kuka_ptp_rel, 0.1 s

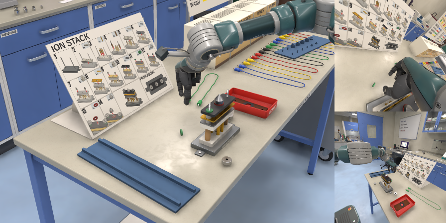R joints 118 64 -124 109 -119 80 -83, 545 -353 134, 1 0 -100, 65 -76 0, 21, tips 15 21 124, 15 70 125, 6 44 74, -10 40 66, -21 40 59. Torso joints 676. Base. Camera 167 528 636, 38 -78 -50, -90 -44 0

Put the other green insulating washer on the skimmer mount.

PTP_REL {A1 -1.29, A2 -0.20, A3 -0.29, A4 -0.17, A5 -0.98, A6 -0.92, A7 0.94}
GRIP(20.0)
SET_thumb({thumb_x -0.5, thumb_y -2.5, thumb_z 0.5})
SET_index({index_x -0.3, index_y 3.8, index_z 0.2})
SET_middle({middle_x -0.5, middle_y 0.0, middle_z 1.5})
SET_ring({ring_x 0.0, ring_y 0.5, ring_z 1.3})
SET_little({little_x 0.6, little_y -1.1, little_z 0.0})
